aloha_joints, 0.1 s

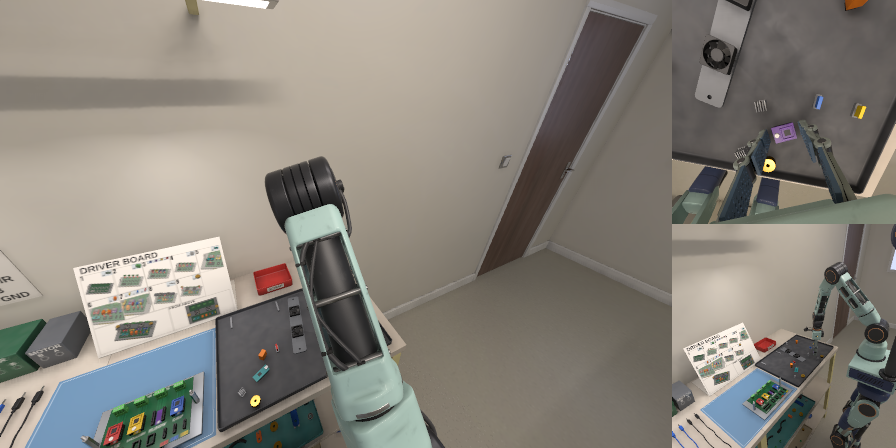R joints -5 39 -24 123 36 25 104, 411 -111 31, 0 0 -100, 47 -88 0, 52. Torso joints 441. Base. Camera 1 96 742, 78 -38 -51, -44 -90 0
[-0.082, 0.678, -0.418, 2.147, 0.636, 0.438, 1.816, 0.37, 0.441, 0.000, 0.000, 0.000]

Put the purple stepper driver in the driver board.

[-0.081, 0.678, -0.418, 2.147, 0.636, 0.438, 1.816, 0.08, 0.441, 0.000, 0.000, 0.000]
